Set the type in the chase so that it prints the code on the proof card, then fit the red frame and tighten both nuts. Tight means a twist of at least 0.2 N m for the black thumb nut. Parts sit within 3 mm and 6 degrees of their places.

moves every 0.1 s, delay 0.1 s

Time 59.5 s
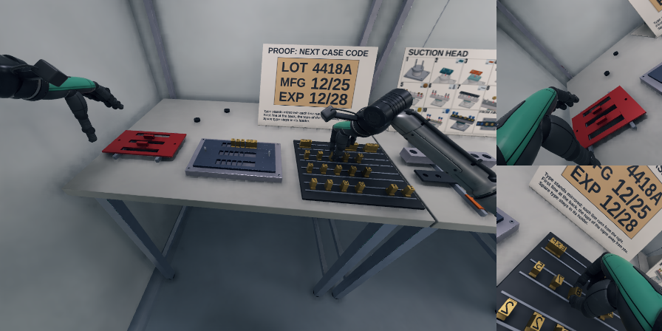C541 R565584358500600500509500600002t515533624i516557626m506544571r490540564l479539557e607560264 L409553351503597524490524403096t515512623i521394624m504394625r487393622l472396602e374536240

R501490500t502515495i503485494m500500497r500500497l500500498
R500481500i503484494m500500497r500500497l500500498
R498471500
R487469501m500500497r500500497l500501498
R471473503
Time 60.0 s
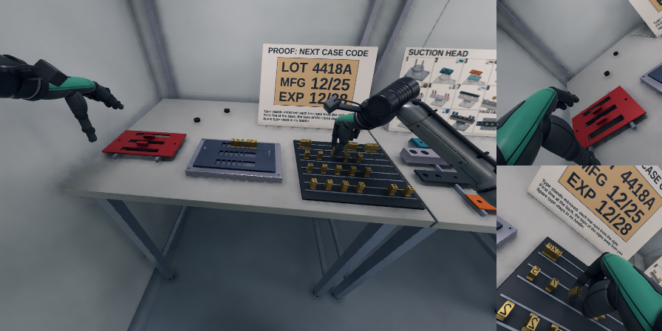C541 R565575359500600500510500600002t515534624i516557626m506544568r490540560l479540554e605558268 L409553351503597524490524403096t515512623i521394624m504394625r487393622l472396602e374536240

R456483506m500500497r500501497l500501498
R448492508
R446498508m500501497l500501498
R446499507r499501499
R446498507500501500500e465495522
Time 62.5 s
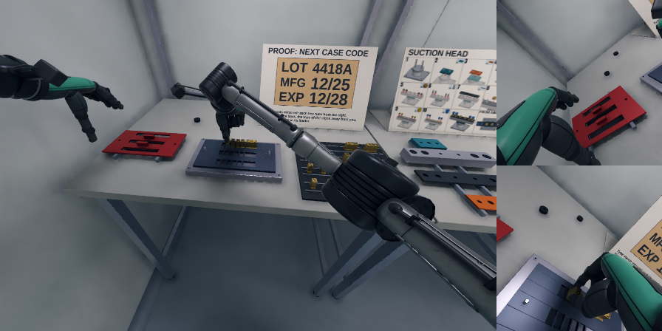C541 R483578371500600500511500599003t516533624i516557626m507545563r490543556l478542551e543550292 L409553351503597524490524403096t515512623i521394624m504394625r487393622l472396602e374536240

R500506499
R500507499
R500507500
hold
R500504499
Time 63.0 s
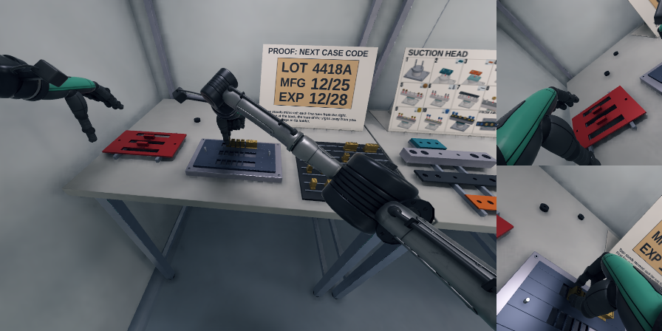C541 R483580372500600500511500599002t516534624i516557626m507545563r490543556l478542551e543551292 L409553351503597524490524403096t515512623i521394624m504394625r487393622l472396602e374536240

hold
hold
R500499499
R500494499
R500493500
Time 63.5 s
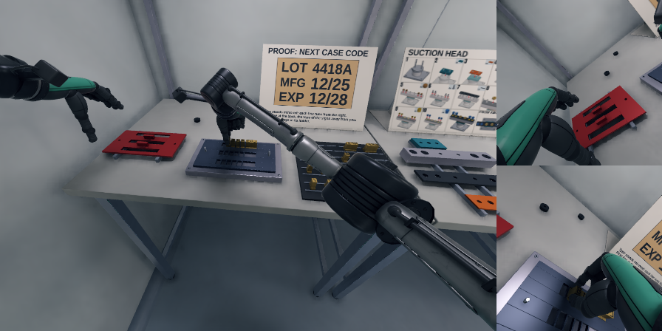C541 R483579371500600500511500599002t516534624i516557626m507545563r490543556l478542551e543551292 L409553351503597524490524403096t515512623i521394624m504394625r487393622l472396602e374536240

R500493500
R500496500
hold
hold
hold
R500500500500498500500
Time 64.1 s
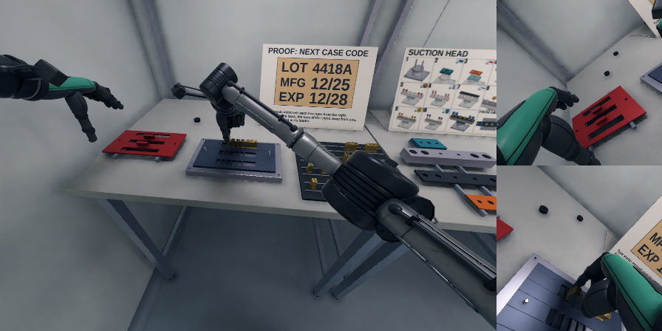C541 R483578371500600500511500599002t516533624i516557626m507545563r490543556l478542551e543550292 L409553351503597524490524403096t515512623i521394624m504394625r487393622l472396602e374536240

R500501500500497500500
R500503500500497500500
R500504500
R501505500
R501505500
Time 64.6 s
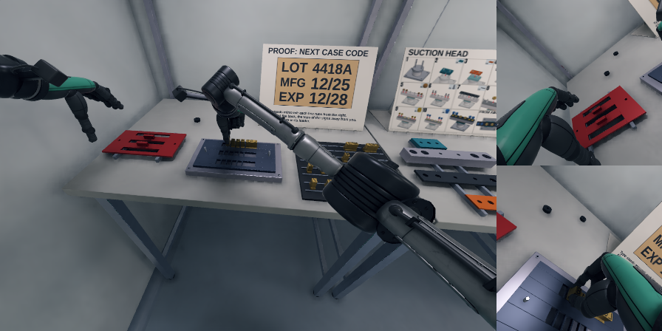C541 R483579371500600500508500600002t516533624i516557626m507545563r490543556l478542551e544551292 L409553351503597524490524403096t515512623i521394624m504394625r487393622l472396602e374536240

hold
R500501499
hold
hold
R499495499
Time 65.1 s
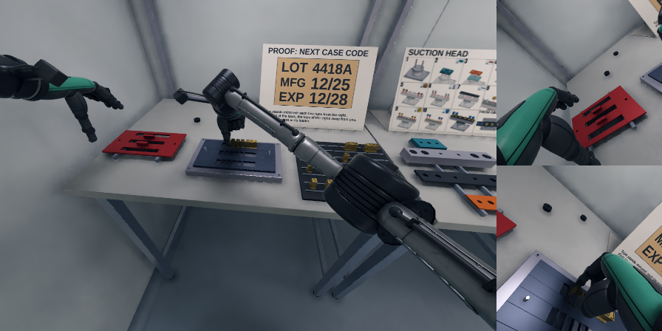C541 R483580371500600500508500600003t516533624i516557626m507545563r490543556l478542551e544552292 L409553351503597524490524403096t515512623i521394624m504394625r487393622l472396602e374536240

R499490499
R499489499
R500492500
R501496500
hold
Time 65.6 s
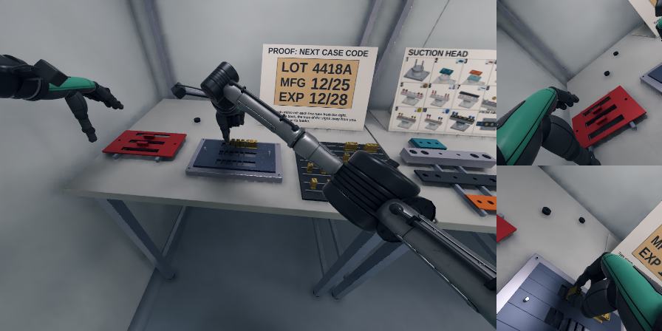C541 R483577371500600500508500600003t516533624i516557626m507545563r490543556l478542551e544550292 L409553351503597524490524403096t515512623i521394624m504394625r487393622l472396602e374536240

hold
hold
R500501499504500500500
R499502498507501499500
R500503498506500500500
R500501499502500500500
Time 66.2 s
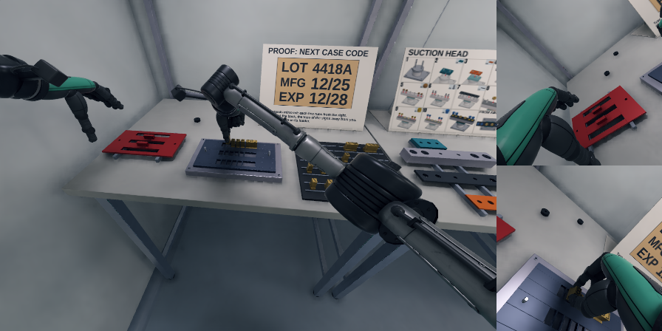C541 R482577371501600506508494599003t516533624i516557626m507545563r490543556l478542551e546552292 L409553351503597524490524403096t515512623i521394624m504394625r487393622l472396602e374536240

R501504499
R500506498
R501508499
R501506500
R501505500
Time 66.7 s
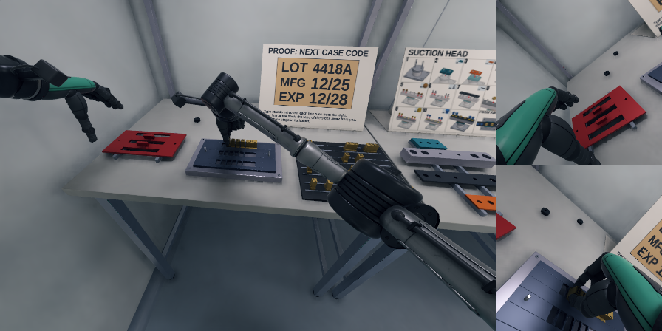C541 R483580371501600507508493599002t516534624i516557626m507545563r490543556l478542551e546554292 L409553351503597524490524403096t515512623i521394624m504394625r487393622l472396602e374536240

hold
hold
R500500500
R500496500
R500494500
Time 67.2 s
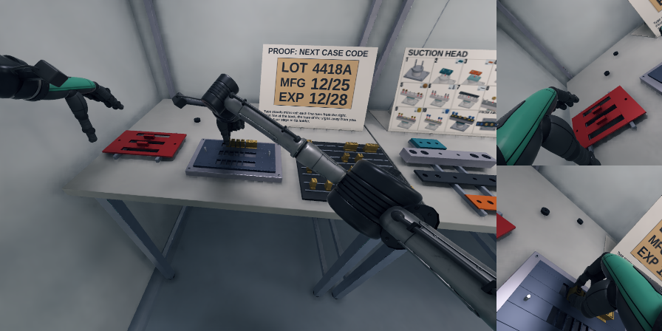C541 R483580371501600506508494599002t516534624i516557626m507545563r490543556l478542551e546554292 L409553351503597524490524403096t515512623i521394624m504394625r487393622l472396602e374536240

R500493500
hold
hold
R500499500
hold
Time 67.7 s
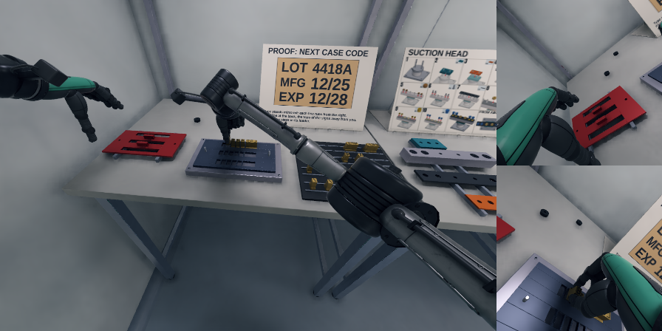C541 R483578371501600506508494599003t516533624i516557626m507545563r490543556l478542551e546553292 L409553351503597524490524403096t515512623i521394624m504394625r487393622l472396602e374536240

hold
R499500500
R499501500
R499503500
R500505499
R501506499
R501505499
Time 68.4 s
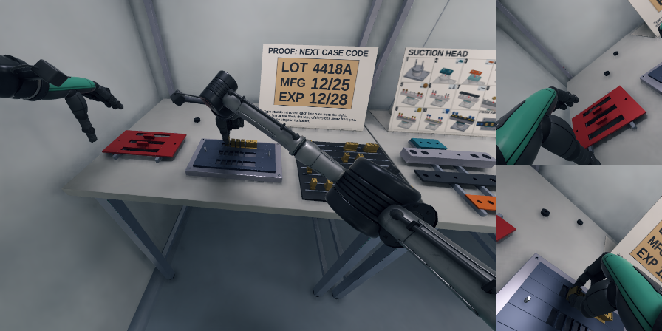C541 R482579371501600506508494599003t516533624i516557626m507545563r490543556l478542551e546554291 L409553351503597524490524403096t515512623i521394624m504394625r487393622l472396602e374536240

R501504499
hold
Rt500514495
R500504500500500500500
hold
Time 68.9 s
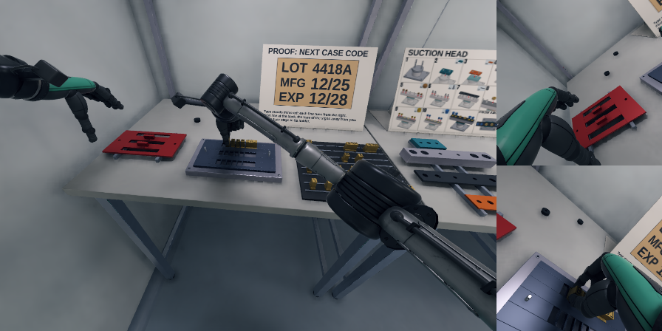C541 R482580371501600507508493599002t516534624i516557626m507545563r490543556l478542551e546554292 L409553351503597524490524403096t515512623i521394624m504394625r487393622l472396602e374536240

R500502500
R500498500
R500494500e501494502
R499492500
R500492500
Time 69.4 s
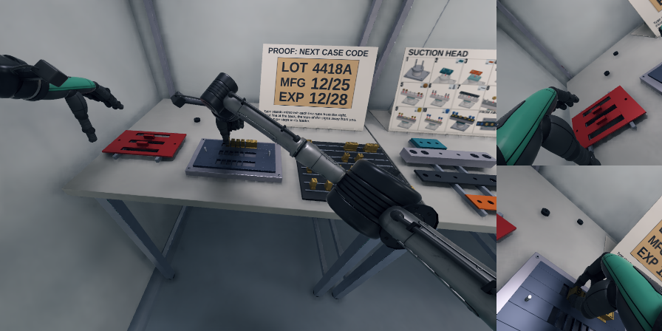C541 R482579371501600507508493599002t515533624i516557626m507545563r490543556l478542551e546552292 L409553351503597524490524403096t515512623i521394624m504394625r487393622l472396602e374536240

hold
R500498500
hold
hold
R501501500502502500500
R501502500504504500500
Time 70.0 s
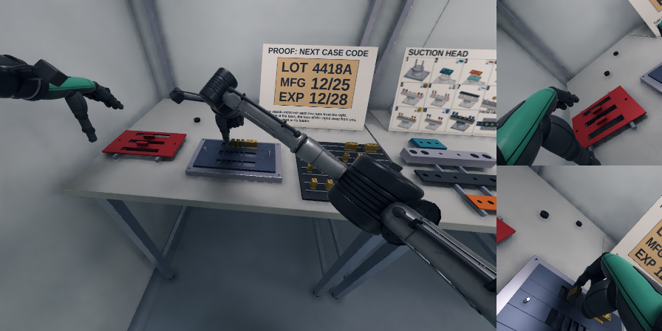C541 R482577371501600507508493599002t515533624i516557626m507545563r490543556l478542551e546552292 L409553351503597524490524403096t515512623i521394624m504394625r487393622l472396602e374536240

R501503499504504499500
R501502500
R500504500
R500506500
R500508500
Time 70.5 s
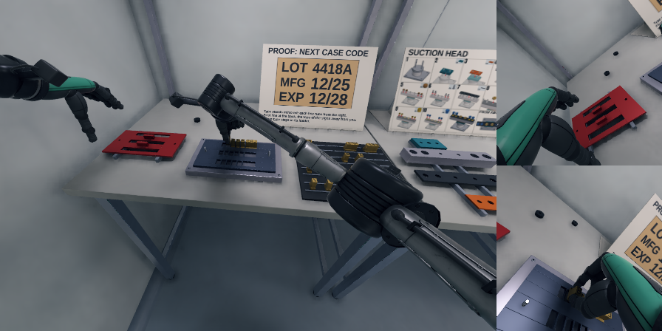C541 R483580371502599511512489599002t515533624i516557626m507545563r490543556l478542551e546554291 L409553351503597524490524403096t515512623i521394624m504394625r487393622l472396602e374536240

R501506500
R501504499
hold
R500500500
Rt502514496
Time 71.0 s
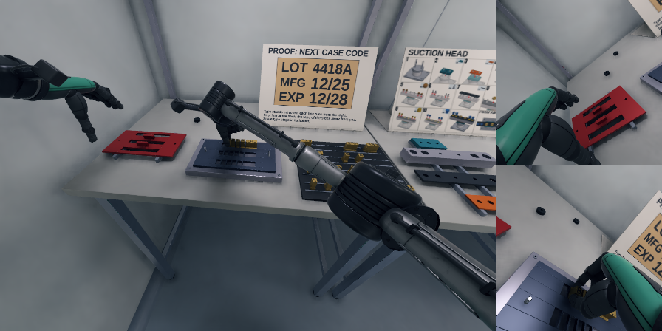C541 R483581371502599511512489599003t515533624i516557626m507545563r490543556l478542551e547555291 L409553351503597524490524403096t515512623i521394624m504394625r487393622l472396602e374536240

Rt502511497i502488496
Rt500504499i500496499
Rt500499500i500501500
Rt500499500i500501500
Rt500498500i500502500
Rt500498500i500502500
Rt500494500i499507499m500500502r500499501l500499501
Rt500492500i499510499r500499502l501498503
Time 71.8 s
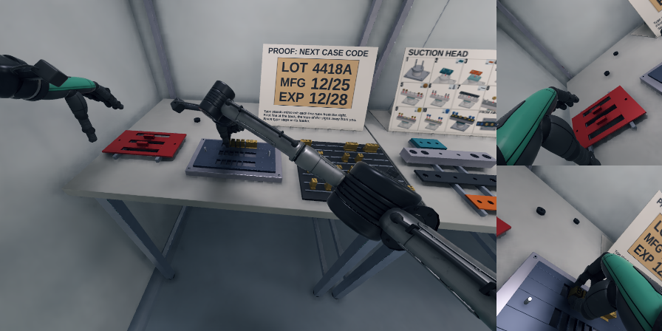C541 R483581371502599511512489599007t515530624i516560626m507545563r490543556l478542551e546555291 L409553351503597524490524403096t515512623i521394624m504394625r487393622l472396602e374536240

Rt500495500i499508499m500499507r500498506l501498505
Ri499504500m500499504r500499504
Rm500499508r500499507
Rm500499504l500500502
R500498499i500499500m500499504r500499503
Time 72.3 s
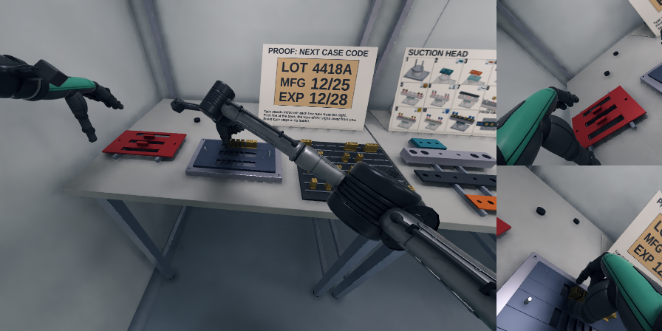C541 R483581371502599511512489599017t515525624i515569626m507543571r490541563l479539556e546555291 L409553351503597524490524403096t515512623i521394624m504394625r487393622l472396602e374536240

R500493499m500500502r500500502l500500502
R502486499t500501500l500500502
R508479499
R517476498
R534484496499500500500
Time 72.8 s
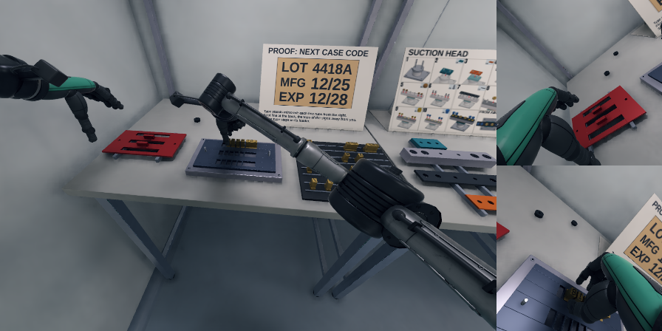C541 R485575371502599511512489599016t515525624i515569625m507543574r490540566l478539559e549553292 L409553351503597524490524403096t515512623i521394624m504394625r487393622l472396602e375536240

R548495493498500501500e543507498
R556502492497500500500
R557502492497499500500
R558503493
R559504495498500500500
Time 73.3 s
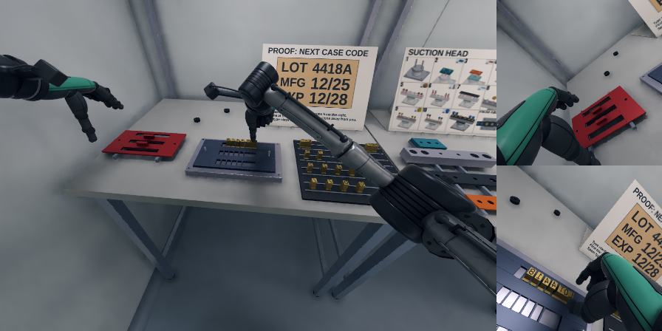C541 R509573367501600508512491599015t515525624i515569625m507543574r490540566l478539559e572557288 L409553351503597524490524403096t515512623i521394624m504394625r487393622l472396602e374536240

R559504495497500500500
R558504493e543501480
R557502491497499500500
R555500490
R554500490497500501500
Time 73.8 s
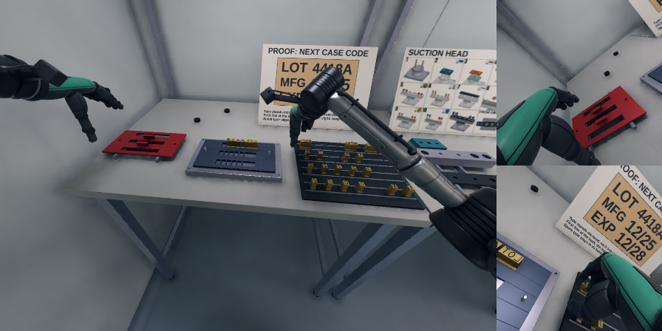C541 R539575364501600505511495599015t515525624i515569625m507543574r490540566l478539559e593559278 L409553351503597524490524403096t515512623i521394624m504394625r487393622l472396602e374536240

R555502491
R557504491497500500500
R557504490
R554502490498499500500
R550500491e524488475
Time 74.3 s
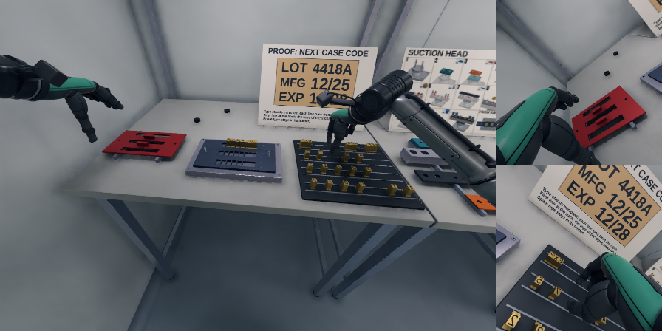C541 R567576359500600501511499599015t515525624i515569625m507543574r490540566l478539559e609557264 L409553351503597524490524403096t515512623i521394624m504394625r487393622l472396602e374536240

R542500494499500500500e519488479
R534502495
R522506497
R512507499
R505505500
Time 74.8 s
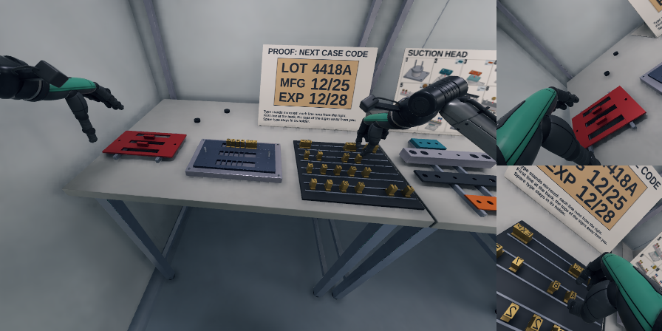C541 R585578356500600500510500599015t515525624i515569625m507543574r490540566l478539559e615553257 L409553351503597524490524403096t515512623i521394624m504394625r487393622l472396602e374536240

hold
hold
hold
R499505499500499500500
R498511499
R499513499
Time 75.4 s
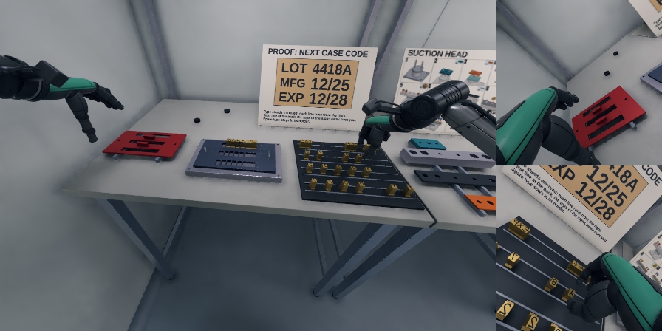C541 R585580356500600500509500600015t515525624i515569625m507543574r490540566l478539559e616554256 L409553351503597524490524403096t515512623i521394624m504394625r487393622l472396602e374536240

R500511499
R500507500
hold
hold
hold
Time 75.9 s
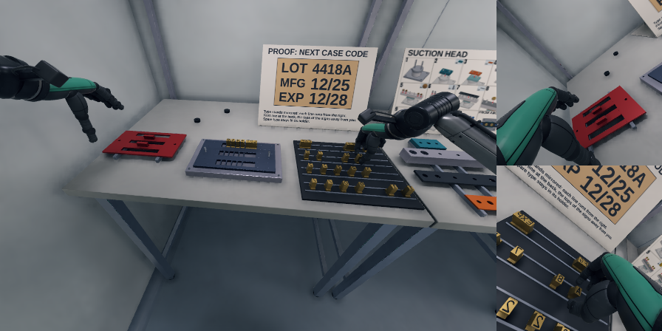C541 R585584356500600500509500600015t515525624i515569625m507543574r490540566l478539559e616554255 L409553351503597524490524403096t515512623i521394624m504394625r487393622l472396602e374536240

Rt500505500i500495500
hold
Ri500494500
Rt500504500i501494500
Rt500504500i501494500
Rt500504500i501494500
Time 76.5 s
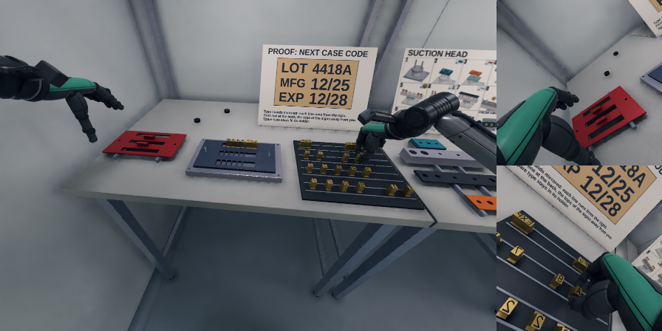C541 R585584356500600500509500600005t515532624i516560626m507543574r490540566l478539559e616554255 L409553351503597524490524403096t515512623i521394624m504394625r487393622l472396602e374536240

Rt500504500i501494500
Rt500503499i500496498
Rt500508497i501491496m500500498r500500498l501500499
Rt501514495i502487494m500500497r500500497l501500497
R500496500t501515495i502487495m500500497
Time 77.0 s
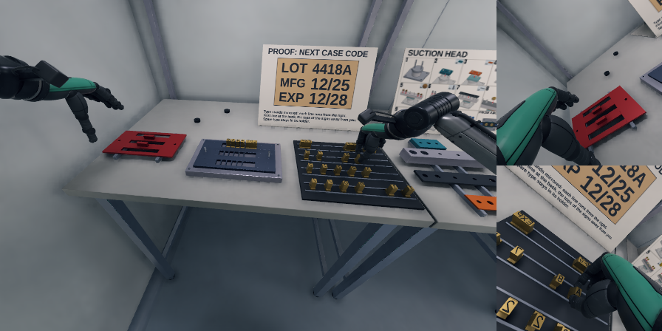C541 R585584356500600500509500600002t515533624i516557625m507543572r490541565l479539558e616554255 L409553351503597524490524403096t515512623i521394624m504394625r487393622l472396602e374536240

R500489500m500500497r500500497l501500497
R499479500m500500497r500500497
R497470499t502514496m500500497r500500497l500501498
R486470500m500500497r500500497l500500498
R469476502
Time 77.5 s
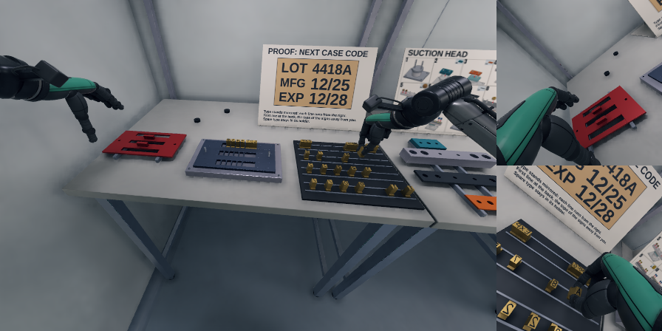C541 R583574356500600500509500600002t515534624i516557625m507543568r490540560l479540554e614553258 L409553351503597524490524403096t515512623i521394624m504394625r487393622l472396602e374536240

R454485505m500500497r500501497l500501498
R448492507
R447497506m500500497
R447500505m500501498r499501498l500501499
R446500505e472503526
